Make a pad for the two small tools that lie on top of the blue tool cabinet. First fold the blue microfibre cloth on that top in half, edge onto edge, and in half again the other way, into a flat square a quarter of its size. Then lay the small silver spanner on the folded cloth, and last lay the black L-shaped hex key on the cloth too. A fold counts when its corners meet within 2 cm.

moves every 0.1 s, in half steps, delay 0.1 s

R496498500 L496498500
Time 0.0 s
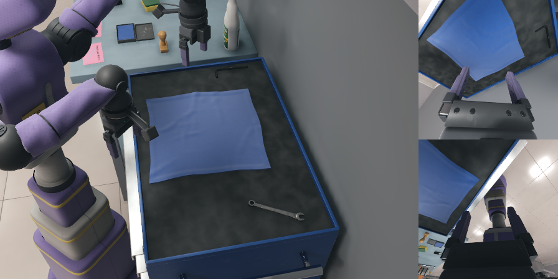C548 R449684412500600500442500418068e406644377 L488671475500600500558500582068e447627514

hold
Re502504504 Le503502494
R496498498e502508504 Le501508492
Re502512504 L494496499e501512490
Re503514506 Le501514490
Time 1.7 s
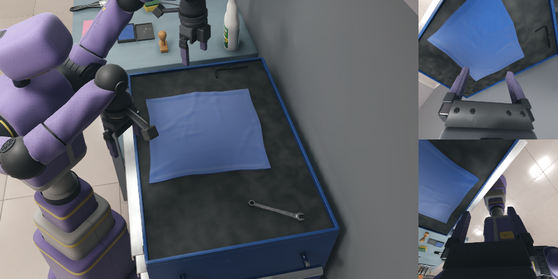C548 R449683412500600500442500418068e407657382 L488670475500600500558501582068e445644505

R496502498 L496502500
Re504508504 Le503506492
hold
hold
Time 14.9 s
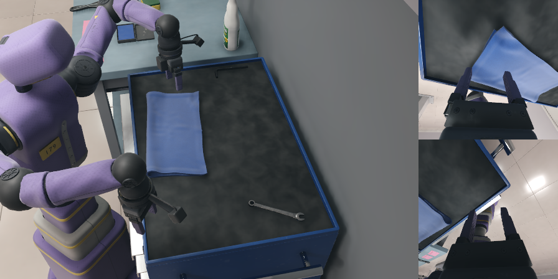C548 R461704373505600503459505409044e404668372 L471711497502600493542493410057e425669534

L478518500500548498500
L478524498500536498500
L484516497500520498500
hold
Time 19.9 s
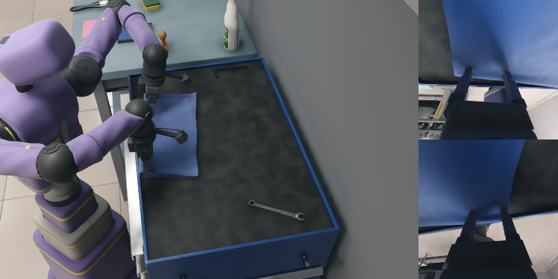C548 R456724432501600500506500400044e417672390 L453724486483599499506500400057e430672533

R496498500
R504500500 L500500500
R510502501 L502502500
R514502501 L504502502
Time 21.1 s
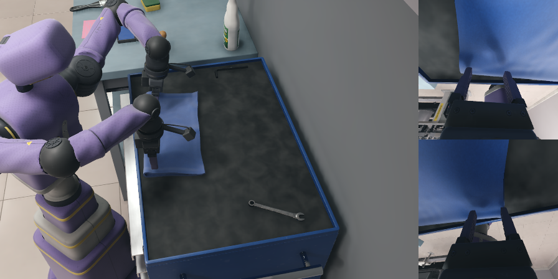C548 R461718429500600500501500400044e417670392 L457718489487599497507498400057e427671534

R498458416500526500500 L540500541492498481500
R500470410498526500500 L524506524497500488500
R499476406498524500500
R499482404500520500500
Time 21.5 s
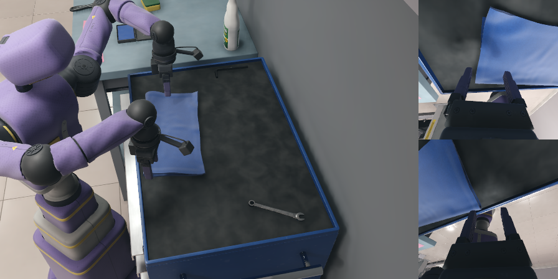C548 R461708412500600500482500402044e412666383 L466716497500600491508491401057e421670535

R499486404500518500500 L496498500
R499492404498516500500
R497494406498512500500
R499498420
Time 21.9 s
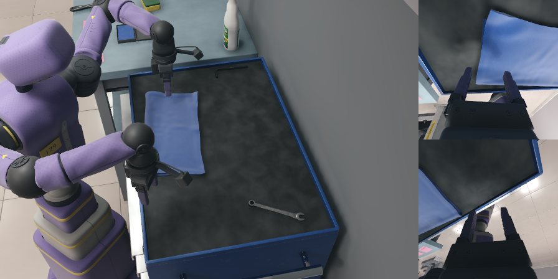C548 R462705390500600501468501405044e407666377 L466716497501600492507492401057e421670535

R498500438498502500500
R497500466
hold
R496500498
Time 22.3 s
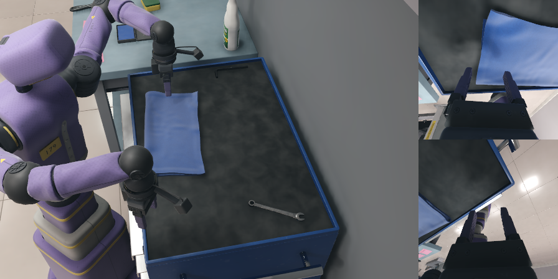C548 R462704377500600501466500406044e406668375 L466716497501600492507492401057e420670535

hold
hold
Le510520503
Le516534505
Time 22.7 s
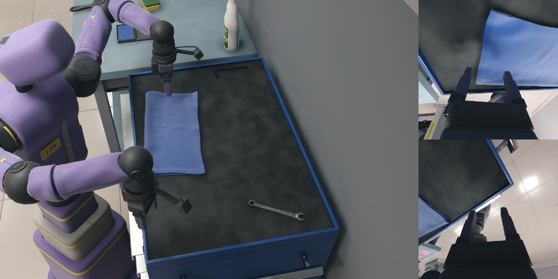C548 R462704377500600500466500406044e406668375 L466716497501600492508492401057e421672535

Le516534505
Le514528503
hold
hold
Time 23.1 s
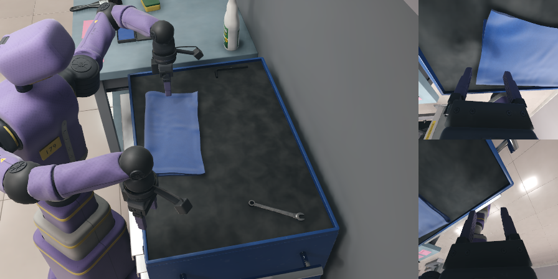C548 R462704377500600500466500406044e406668375 L466716497501600492507492401057e422678536

L496502498
L496520498
L496538500500498500500
L496538500
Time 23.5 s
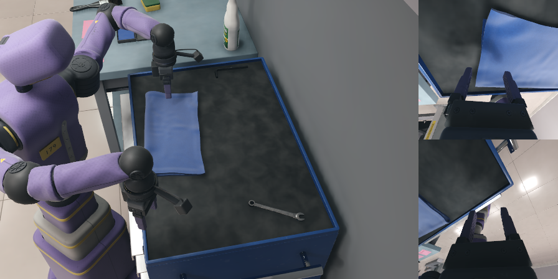C548 R462704377500600500466500406044e406668375 L466719497500600492508492401057e422677536

L496528500
L496522500
L496518500
L496510500
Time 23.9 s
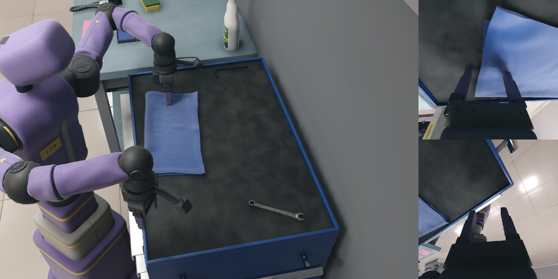C548 R462704377500600500466500406044e406668375 L466726497500600492508492401057e421677537

hold
hold
L499504490500500500494
L498504482
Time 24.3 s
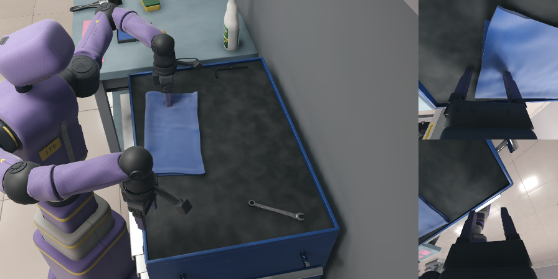C548 R462704377500600500466500406044e407668375 L466726497501600492508492401058e421677537

L500502476
L500502474498500500494
L498502478498500500494
L499502484500500500494
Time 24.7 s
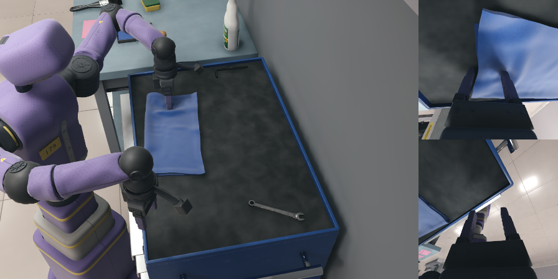C548 R462704377500600500466500406044e407668375 L466726492501600491508491401045e425678536

L497502490500500500494
L498502496500500500494
L498502500500500500494
hold
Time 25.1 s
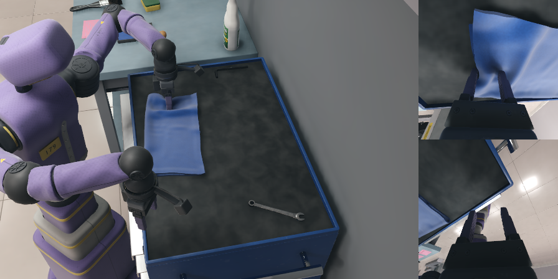C548 R462704377500600500466500406044e407668375 L466726490501600491508490401033e426678535

L496502502502500500494
hold
L496504500502500500494
hold
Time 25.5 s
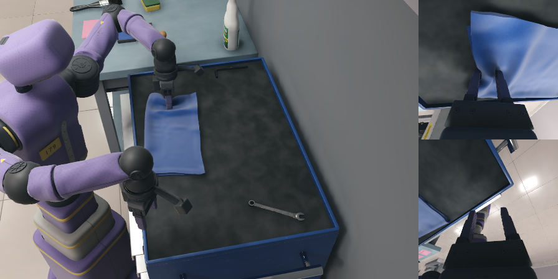C548 R462704377500600500466500406044e407668375 L466726490501600491508491401023e426678535

L496504502502500500494
hold
L496504502502500500494
hold
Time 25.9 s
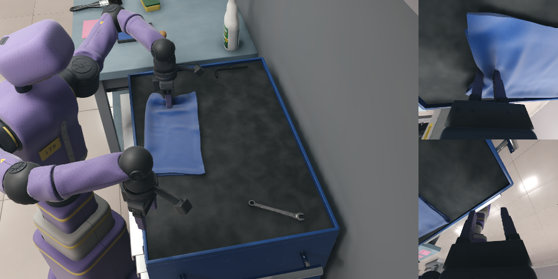C548 R462704377500600500466500406044e407668375 L466726490501600491508491401013e426678535

L498504502502500500495
L498502500
L497482494
L499456486500500500497
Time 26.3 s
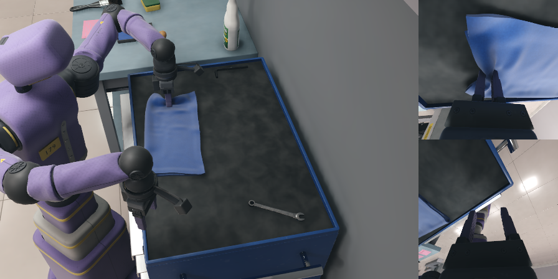C548 R462704377500600500466500406044e407668375 L466725490501600491508491401009e426678535

L499434472502500500497
L499422462
L500424454502500502497
L499432448502500502504
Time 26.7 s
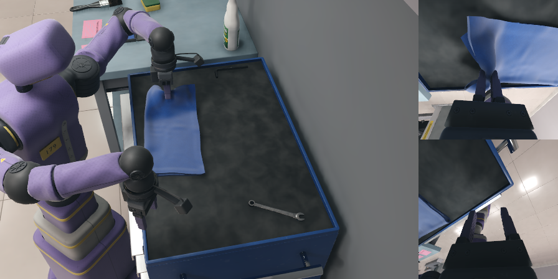C548 R462704377500600500466500406044e406668375 L467709483501600493508493401008e438680531

L500454458
L498476474502500500500
L496488482
L497492484e522502480
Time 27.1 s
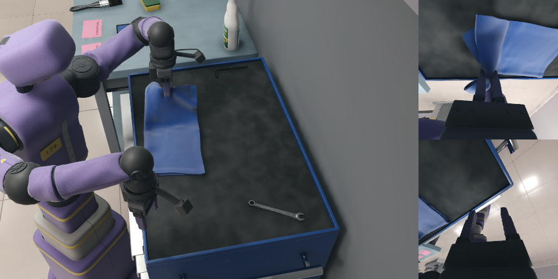C548 R462704377500600500466500406044e406667375 L467702476501600494508494401008e449683524

Re505500508 L499490484e517492484
Re507502507 L499490484502500500500e517488484
L497490484e516492480
L497490484e514492481
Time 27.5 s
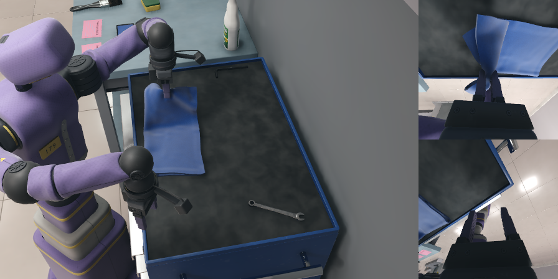C548 R462704377500600500466500406044e406667375 L468701472501600495508495400008e452681521

L499490484e514492483
L498490480502500500500e516486478
L500490454504500500500e530472457
L503492425504500500500
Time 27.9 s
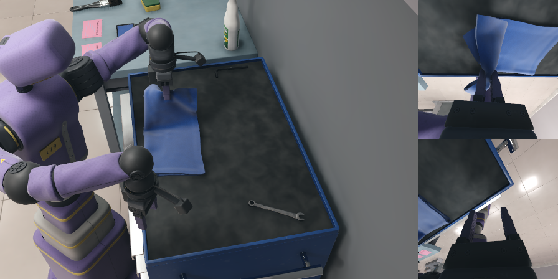C548 R462704377500600500466500406044e406667375 L468699468501600497508497400008e454679518

L504504413504500502500
L502516413
L503526417500500498500
L501536422500500498500
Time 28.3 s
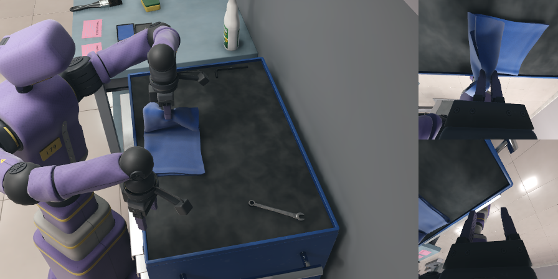C548 R462704377500600500466500406044e406667375 L470702448500600500508500400008e464673500

L501548428
L502556436
L501558450
L499556466
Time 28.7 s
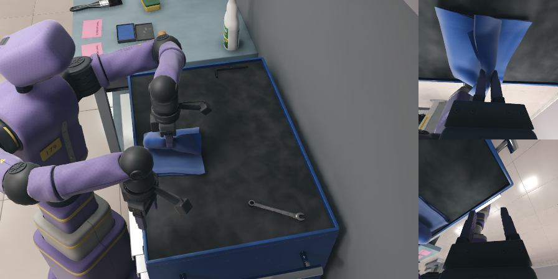C548 R462704377500600500466500406044e406667375 L471712435500600501509501400008e467675491

L496544482
L497532492e503512490
L498516496e501504494
Le501502492
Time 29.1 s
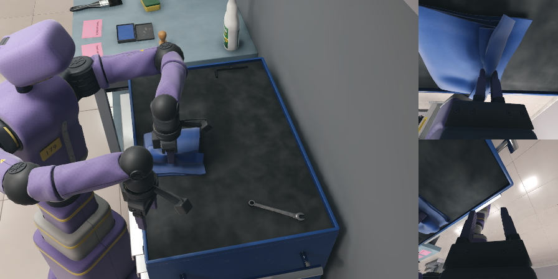C548 R462704377500600500466500406044e406667375 L471721431500600500509500400008e469679487

hold
hold
L496498500500500500537
hold
L496496500
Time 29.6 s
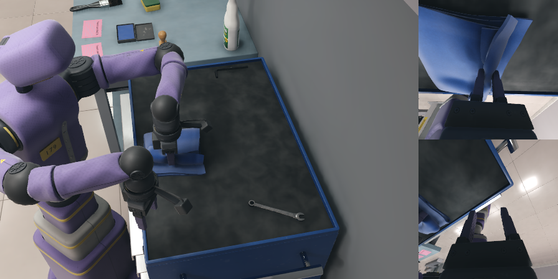C548 R462704377500600500466500406044e406667375 L471721431500600500509500400021e469679487

L498496496
L500496474
L500494452
L501484444
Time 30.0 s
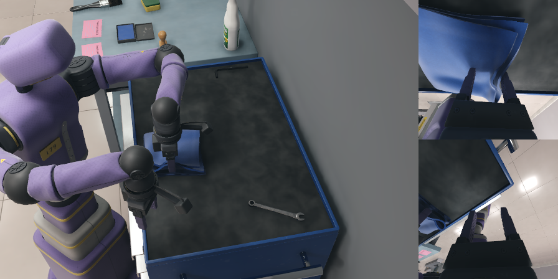C548 R462704377500600500466500406044e406667375 L472720427500600500509500400045e469679485

L499472448
L488456473
L472446501
L457454518e495474509
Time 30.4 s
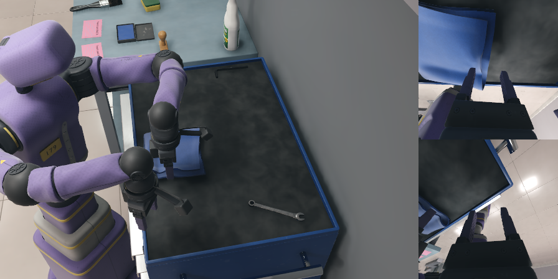C548 R462704376500600500466500406044e406667375 L470713419500600500509500400045e469676475

L446472525
L442498527
L448522523
L463544515
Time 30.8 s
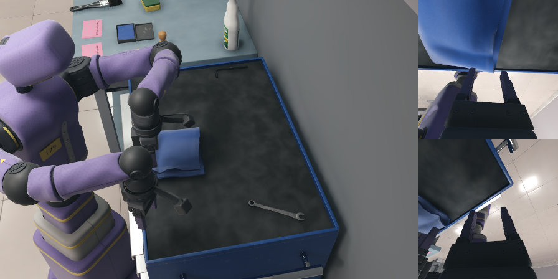C548 R462704377500600500466500406044e406667375 L458710424501600500509500400045e468672479

L481558508
L490554505
L494542503
L496522500
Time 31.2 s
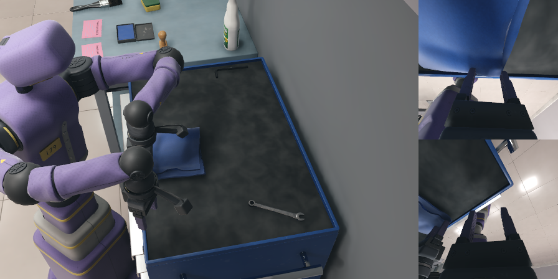C548 R462704377500600500466500406044e406667375 L456721426500600500508500400045e469677480

L496506500
hold
hold
L500484502
L503470506
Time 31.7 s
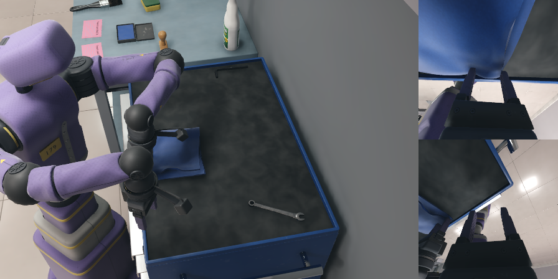C548 R462704377500600500466500406044e406667375 L456723426500600500509500400045e469679480

L515478509
L529494513
L537506513
L541512508
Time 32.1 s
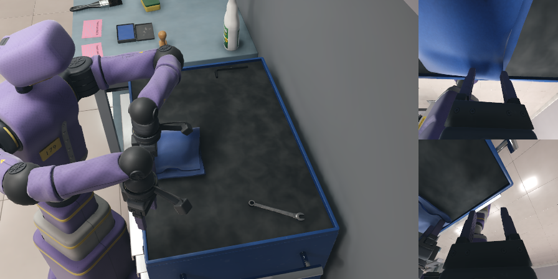C548 R462704377500600500466500406044e406667375 L460719427500600500508500400045e469677483

L547508506e500504502
L553504505e500502502
L555500505e500502500
L555500505e501502492
